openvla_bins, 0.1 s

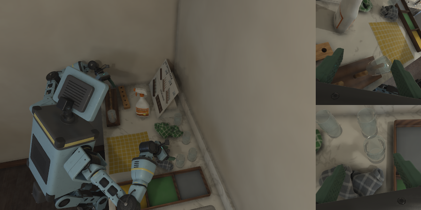R 71 292 1433, 61 29 73, 45 63 -63, 80. L -353 -134 1773, 63 78 -1, -39 30 -87, 80. Base. Camera 1396, 1 -70 -71

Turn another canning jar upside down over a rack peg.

135 135 136 128 128 128 186 128 128 128 128 128 128 185 128 128 128
